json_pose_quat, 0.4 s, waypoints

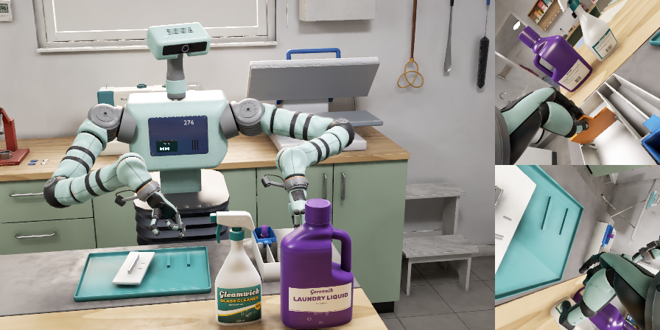R 547 -39 128, 75 9 -65, -41 84 -36, 37, tips 12 5 95, 13 73 96, 5 36 62. L 520 304 101, 7 2 -100, -100 -7 -7, 0, tips 12 -32 104, 17 -43 106, 3 -45 105. Base. Camera 2014 -15 750, -95 12 -29, 13 99 -2
{"right": {"position": [0.547, -0.039, 0.128], "rotation": [0.411, -0.273, 0.866, -0.078], "gripper": 0.037, "thumb": [0.012, 0.005, 0.095], "index": [0.013, 0.073, 0.096], "middle": [0.005, 0.036, 0.062]}, "left": {"position": [0.520, 0.304, 0.101], "rotation": [0.031, -0.729, 0.683, -0.020], "gripper": 0.000, "thumb": [0.012, -0.032, 0.104], "index": [0.017, -0.043, 0.106], "middle": [0.003, -0.045, 0.105]}, "base": [0.000, 0.000, 0.000]}

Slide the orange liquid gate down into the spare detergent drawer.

{"right": {"rotation": [0.411, -0.272, 0.867, -0.078], "thumb": [0.013, 0.006, 0.095]}, "left": {"position": [0.520, 0.303, 0.079], "rotation": [0.034, -0.729, 0.683, -0.020], "thumb": [0.014, -0.043, 0.100], "index": [0.017, -0.036, 0.103], "middle": [0.004, -0.043, 0.104]}}
